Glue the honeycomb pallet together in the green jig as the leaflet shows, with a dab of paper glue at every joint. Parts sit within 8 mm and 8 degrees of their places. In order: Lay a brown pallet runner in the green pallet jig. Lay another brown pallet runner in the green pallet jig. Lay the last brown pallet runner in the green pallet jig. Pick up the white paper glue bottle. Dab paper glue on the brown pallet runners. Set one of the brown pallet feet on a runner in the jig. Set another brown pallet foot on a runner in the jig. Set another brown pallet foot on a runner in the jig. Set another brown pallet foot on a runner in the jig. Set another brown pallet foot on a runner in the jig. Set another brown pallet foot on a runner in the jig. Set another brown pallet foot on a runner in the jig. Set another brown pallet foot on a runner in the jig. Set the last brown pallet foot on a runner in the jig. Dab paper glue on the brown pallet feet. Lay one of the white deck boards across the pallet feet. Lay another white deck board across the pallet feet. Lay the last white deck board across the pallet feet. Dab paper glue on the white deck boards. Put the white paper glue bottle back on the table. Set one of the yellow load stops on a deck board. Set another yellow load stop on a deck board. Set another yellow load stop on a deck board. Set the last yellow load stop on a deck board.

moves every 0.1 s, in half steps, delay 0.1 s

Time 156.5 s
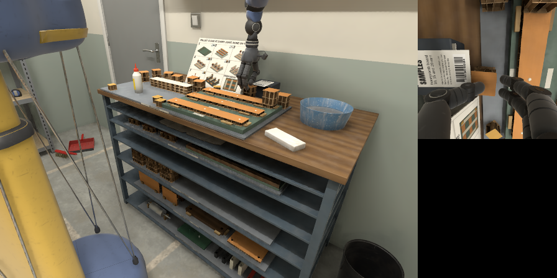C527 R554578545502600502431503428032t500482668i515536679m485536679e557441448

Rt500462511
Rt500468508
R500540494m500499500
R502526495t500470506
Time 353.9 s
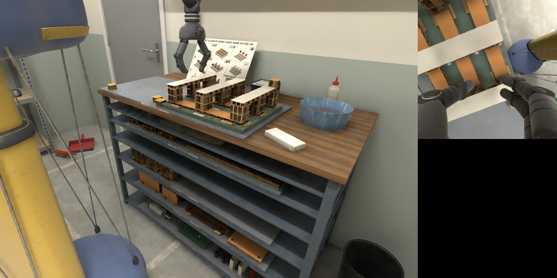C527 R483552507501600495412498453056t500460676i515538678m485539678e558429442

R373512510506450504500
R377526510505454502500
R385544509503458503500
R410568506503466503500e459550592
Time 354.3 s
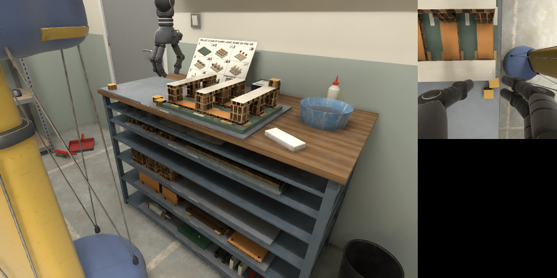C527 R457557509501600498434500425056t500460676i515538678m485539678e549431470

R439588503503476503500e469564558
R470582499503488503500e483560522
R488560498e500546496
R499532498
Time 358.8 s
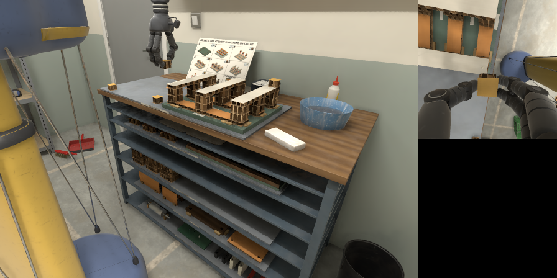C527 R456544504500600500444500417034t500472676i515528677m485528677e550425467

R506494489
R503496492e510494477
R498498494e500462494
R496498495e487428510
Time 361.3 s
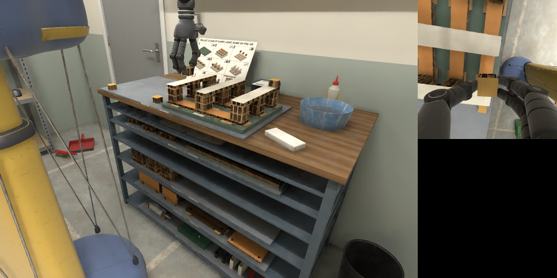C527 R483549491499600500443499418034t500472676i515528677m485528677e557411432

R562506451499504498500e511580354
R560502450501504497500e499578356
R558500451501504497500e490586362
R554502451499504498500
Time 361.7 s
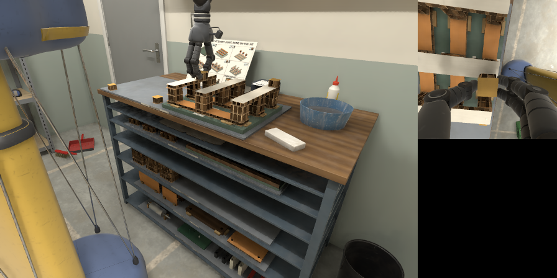C527 R498551481499600500441500420034t500472676i515528677m485528677e560428402

R551502450e478590380
R551498450499504496500e472572391
R550498452e470550404
R544498459e474528418
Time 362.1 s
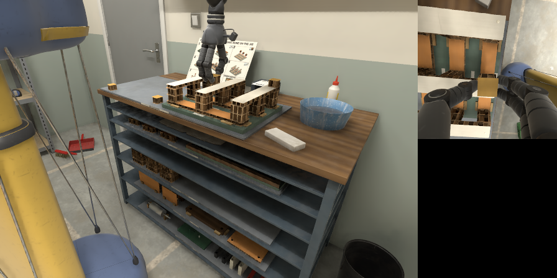C527 R509552471499600500439499421034t500472676i515528677m485528677e555446376

R538498461499502498500e474512431
R536498462e475506437
R536498460499502498500e474502439
R546500449e464506422
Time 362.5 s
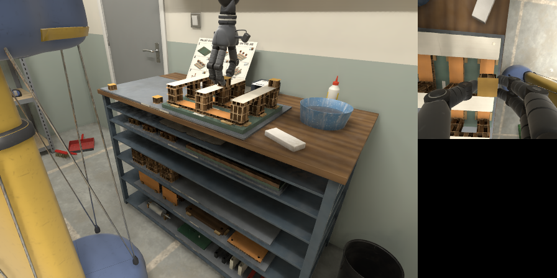C527 R518552462499600500438499422034t500472676i515528677m485528677e550450362

R564504427e450508402
R560512429e453500409
R537520453e473486448
R516520481e493474483
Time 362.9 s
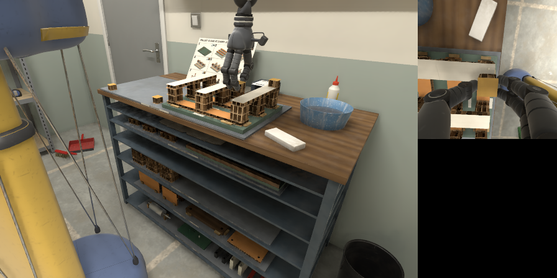C527 R530554449499600500437499422034t500472676i515528677m485528677e541450345

R503512497e500474496
hold
hold
hold
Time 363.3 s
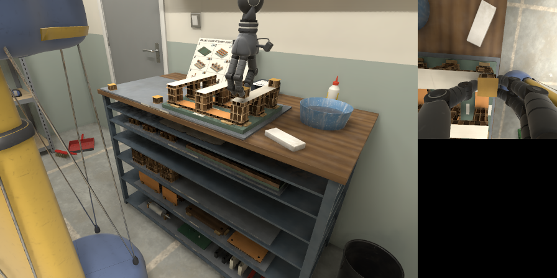C527 R533557447499600500437499422034t500472676i515528677m485528677e541446343

R497500499501502497500
R499510503501504497500e503486503
R500522504500504500500e510476513
R499524503e510472515
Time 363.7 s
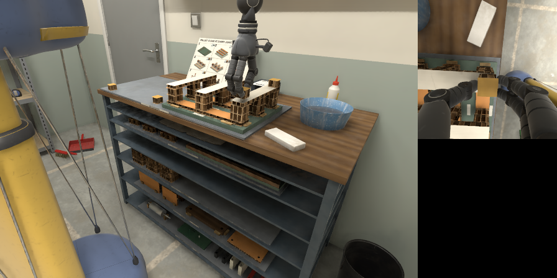C527 R533558447501600500436501423034t500472676i515528677m485528677e541445344

R499516503e506482509
R496506500
hold
hold
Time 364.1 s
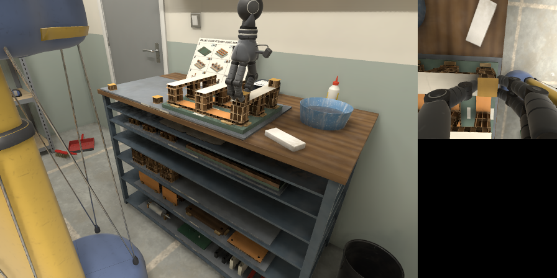C527 R533562448500600500435500424034t500472676i515528677m485528677e543441347

hold
R497498499
hold
hold
hold
R497498499
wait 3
Rt500514495i500488497m500489497
Rt500504499i500496499m500497499
R496500500t500499500i500501500m500501500
Rt500498500i500502500m500502500
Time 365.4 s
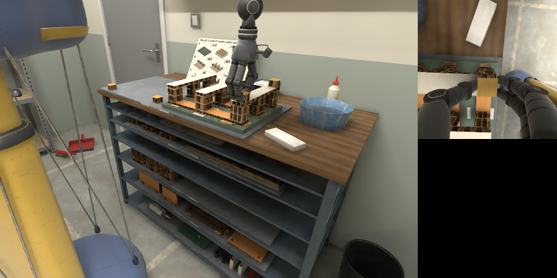C527 R533562448500600500435500424036t500470676i515528677m485529677e543441347

Rt500497500i500503500m500503500
Rt500496500i500504500m500504500
Rt500492500i500508500m500508500
hold
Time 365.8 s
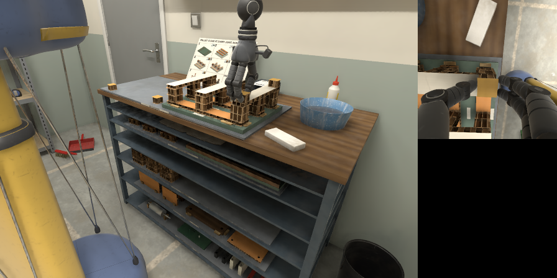C527 R533562448500600500435500424043t500466676i515532677m485532678e543441347

hold
hold
R498494501t500499501
R497478499e498486494
R491460504e499480498
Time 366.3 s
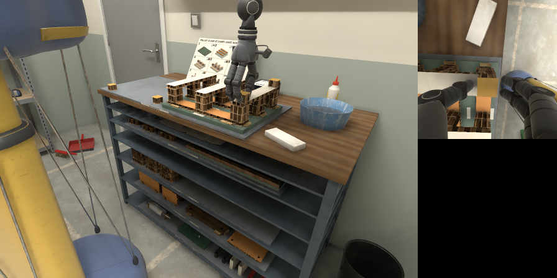C527 R533562448500600500435500424055t500460676i515538678m485538678e543441347

R468448521
R442452544
R420470564
R407490574
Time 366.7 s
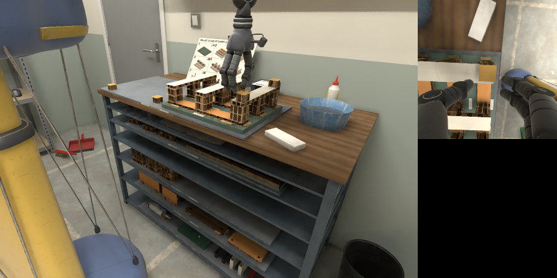C527 R527553452500600501435501424056t500460677i515538678m485538678e545438351

R403502580i500501501
R402506578
R401508576
R400506574500500500500
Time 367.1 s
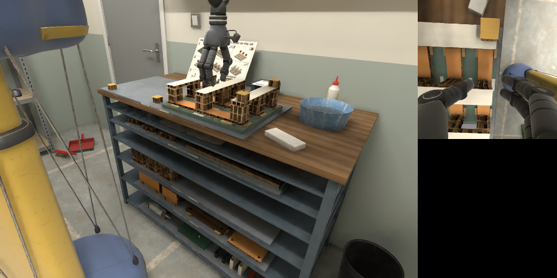C527 R508553468500600500435500424056t500460677i515539678m485538678e555439377

R409506569
R416506564e512504637
R417506563e505496636
R412504570e493502651
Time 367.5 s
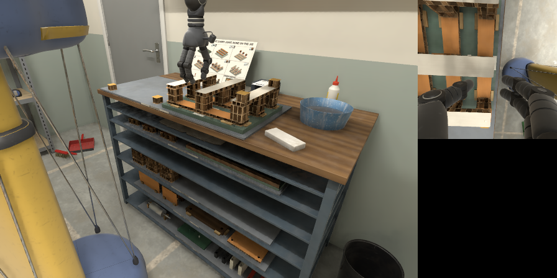C527 R489556483501600500435500424056t500460677i515539678m485538678e560442409

R406506572e485514652
R404506573e475512652
R406506572
R407506574500498500500
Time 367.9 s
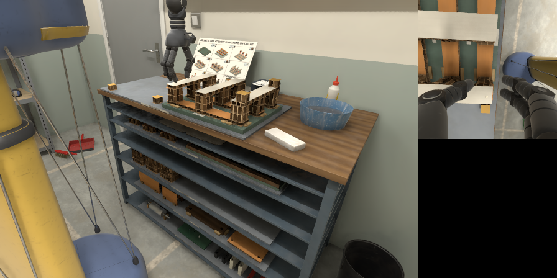C527 R470557498501600500435500424056t500460677i515539678m485538678e557443444

R406514572
R406522572e444522630
R413536567e442514618
R427558555e446500601
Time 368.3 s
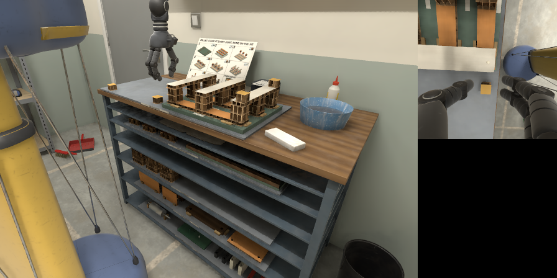C527 R451561514501600500436500423056t500460677i515539678m485538678e546447477

R450570537e458508568
R476560516e481520527
R494542500e502526495
R500520496e509514486
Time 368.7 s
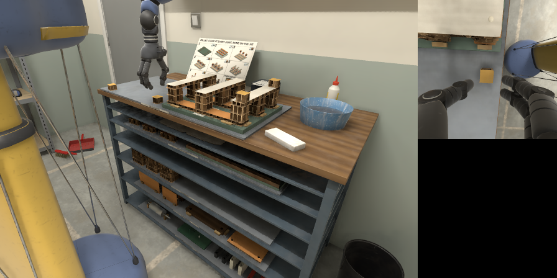C527 R440574523501600499436500423056t500460677i515539678m485538678e535449495

hold
R497500499
hold
hold
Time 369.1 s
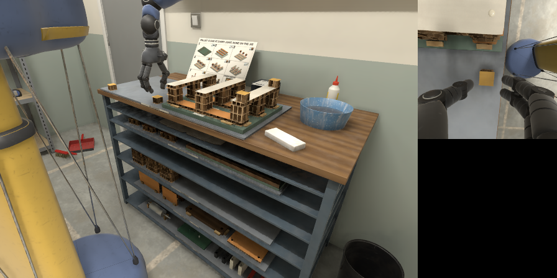C527 R440577522500600500436500423056t500460677i515539678m485538678e535451494

hold
R499510498
R499526498
R500544500
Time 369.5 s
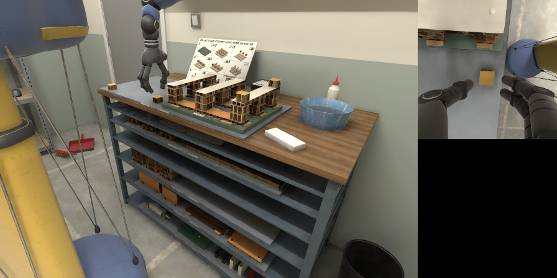C527 R440578523500600500436500423056t500460677i515539678m485538678e535452494

R499550503
R498542501500502500500
R497528499
R497514499
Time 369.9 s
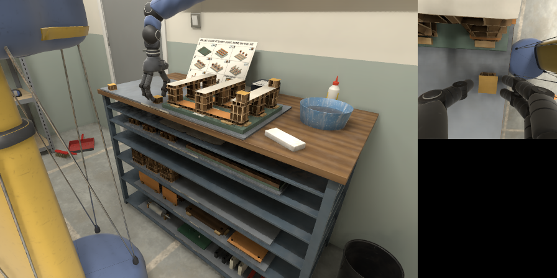C527 R440587523500600500436500424056t500460677i515539678m485538678e534458494

hold
hold
Rt500505500i500495500m500496501
Rt500513500i500487500m500489501
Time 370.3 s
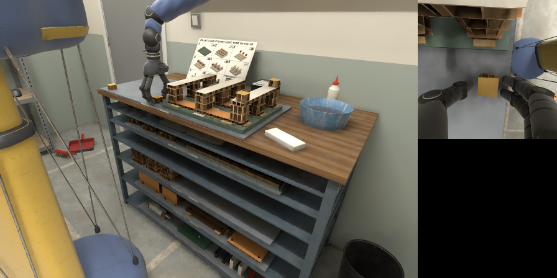C527 R440590523500600500435500424056t500460677i515539678m485538678e534460494

Rm500489501
Rt500505499i500496499m500496499
Rt500513496i500490497m500489497
Rt500521492i500484495m500484495
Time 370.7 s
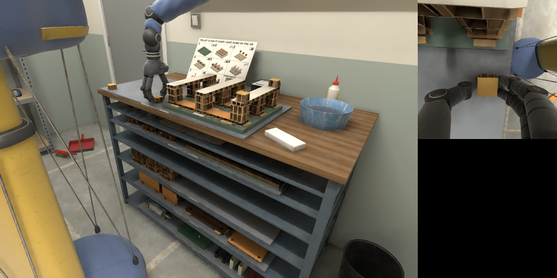C527 R440590523500600500435500424038t500470677i515529679m485530679e534460494

hold
hold
R497476497t500518494
R500452500e512466493
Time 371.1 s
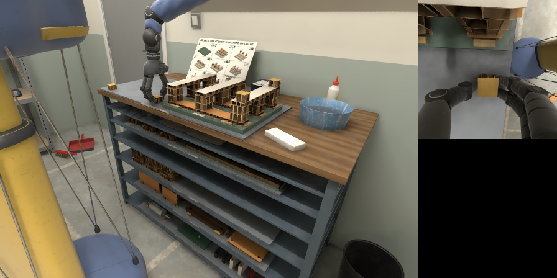C527 R440589523500600500435500424034t500472676i515528678m485529678e534460494

R514420509i500486496m500486496e523440482
R535400516e535430463
R564402531500498500500e545428439
R587422541e545440428
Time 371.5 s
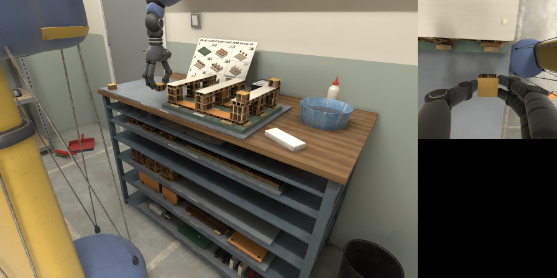C527 R446572526500600501435500424034t500472676i515528678m485529678e538449490

R604440551e543450425
R609454553e536464429
R611462557e532472435
R611468557e525480445
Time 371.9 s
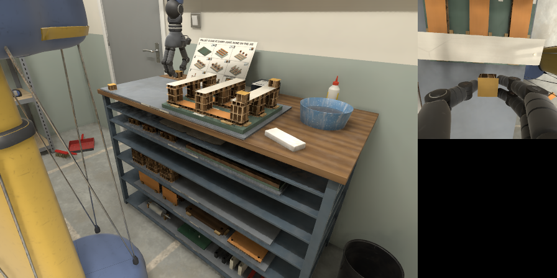C527 R465562535500600500436500423034t500472676i515528678m485529678e546438476

R613468556e520480453
R614468558e517484461
R612470554502498499500e510486470
R602480550e507490480
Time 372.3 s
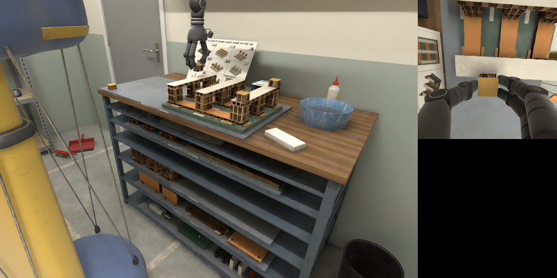C527 R492555549499600500436499423034t500472676i515528678m485529678e551434466

R569500533
R527522513
R503524503
R496512500
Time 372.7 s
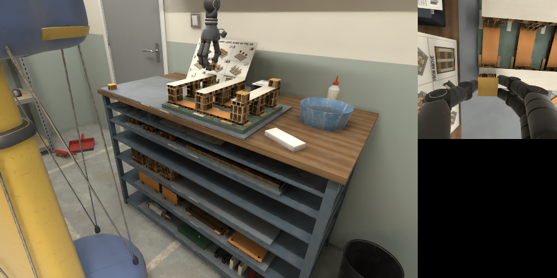C527 R505557555499600500437499423034t500472676i515528678m485529678e552433464

hold
hold
Rt500517494
hold
